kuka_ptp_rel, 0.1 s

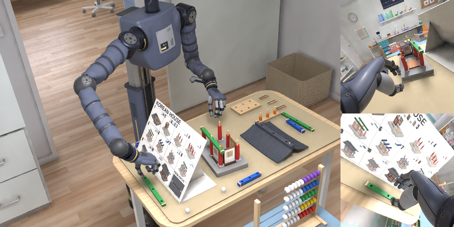R joints 51 80 -83 68 140 -60 -104, 410 -529 110, 0 0 -100, 40 92 0, 34, tips 14 22 124, 23 72 125, 6 71 125, -10 40 66, -21 39 59. L joints -7 14 -35 120 7 -45 24, 411 -20 122, 19 -43 -88, -89 30 -34, 31, tips 15 -23 124, 23 -69 125, 6 -70 125, -10 -40 66, -21 -39 59. Torso joints 771. Base. Camera 1393 -1427 1263, -56 62 -55, 77 63 -9

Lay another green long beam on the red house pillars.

R: PTP_REL {A1 -1.23, A2 -2.48, A3 0.18, A4 -3.22, A5 0.56, A6 0.15, A7 -1.54}
R: GRIP(34.0)
